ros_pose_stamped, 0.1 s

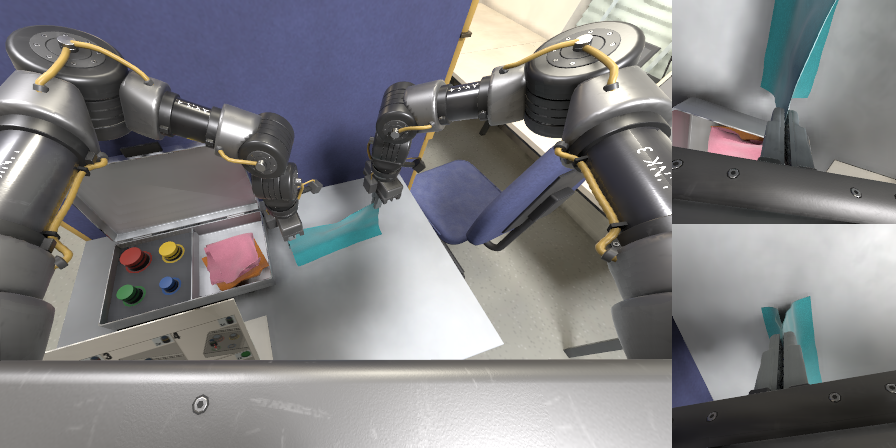R 566 -114 117, 4 2 -100, -92 -40 -4, 3. L 464 115 116, 5 2 -100, -91 -40 -5, 3. Base. Head 0 56. Camera 121 0 675, 56 0 -83, 0 -100 0
right_pose: {position: {x: 0.5655, y: -0.1143, z: 0.1172}, orientation: {x: -0.836, y: 0.548, z: -0.011, w: 0.018}}
right_gripper: {position: 0.0026}
left_pose: {position: {x: 0.4636, y: 0.1150, z: 0.1162}, orientation: {x: -0.837, y: 0.546, z: -0.014, w: 0.020}}
left_gripper: {position: 0.0026}
base: {forward: 0.0000, left: 0.0000, turn_left: 0.000}
head: {pan: -0.002, tilt: 0.981}

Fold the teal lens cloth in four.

right_pose: {position: {x: 0.5836, y: -0.0995, z: 0.1330}, orientation: {x: -0.857, y: 0.515, z: -0.015, w: 0.027}}
right_gripper: {position: 0.0000}
left_pose: {position: {x: 0.4647, y: 0.1198, z: 0.1310}, orientation: {x: -0.858, y: 0.513, z: -0.018, w: 0.029}}
left_gripper: {position: 0.0000}
